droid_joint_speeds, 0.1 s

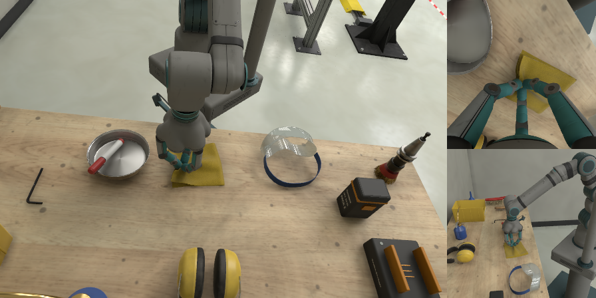R joints -53 2 19 104 0 55 -96, 364 338 26, 0 0 -100, -85 53 0, 2, tips 0 -9 179, 9 7 179, -10 7 179. Camera 666 662 654, -52 -36 -78, -70 70 15

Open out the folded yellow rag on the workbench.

[-0.06, -0.08, -0.07, -0.02, 0.00, 0.17, 0.06, 0.87, 0.000, 0.000, 0.000, 0.000, 0.000, 0.000, 0.000, 0.000, 0.000]
